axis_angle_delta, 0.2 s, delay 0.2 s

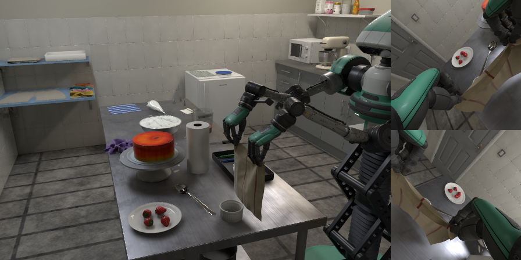R 681 -26 1090, 0 0 -100, 96 27 0, 0, tips 15 41 124, 22 51 126, 3 47 125, -12 47 122, -28 49 109. L 678 160 1091, 0 0 -100, -97 25 0, 0, tips 13 -41 125, 22 -50 125, 4 -51 125, -12 -47 122, -28 -49 109. Base. Camera 1200 1125 1594, -28 -90 -34, -95 30 -1

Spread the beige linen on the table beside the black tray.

right position: -2.9 -0.1 -4.4; thumb: 0.4 3.4 -1.8; index: -0.4 -2.1 -1.0; middle: 0.2 -0.9 -0.5; ring: 0.0 0.1 0.0; little: 0.0 0.0 0.0
left position: -2.8 -0.3 -4.4; thumb: 0.6 -3.5 -1.8; index: -0.4 2.0 -1.0; middle: 0.1 1.0 -0.5; ring: 0.0 0.0 0.0; little: 0.0 -0.1 0.0
base: 0.0 0.0 0.0
